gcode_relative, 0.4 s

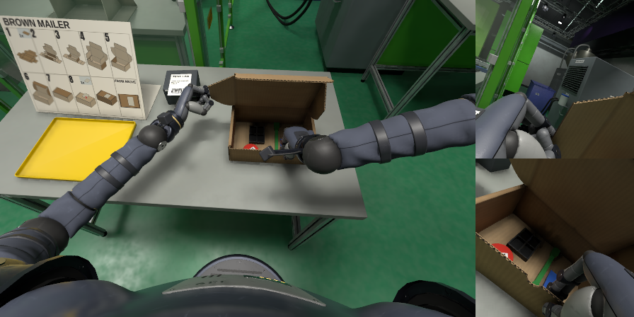R 465 -116 865, 10 1 -100, 99 9 10, 0, tips 16 38 123, 23 50 125, 6 49 124, -10 43 56, -22 42 51. L 602 99 943, 39 -88 -28, -86 -25 -43, 0, tips 21 -44 80, 17 -49 125, 6 -44 74, -10 -40 66, -22 -39 60. Camera 116 5 1386, 53 3 -85, 6 -100 0

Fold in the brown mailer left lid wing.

T1 G91 G1 X0.5 Y0.4 Z0.4
T2 G91 G1 X-16.9 Y-12.7 Z-2.2 A0.6 B1.3 C2.9 S0.0
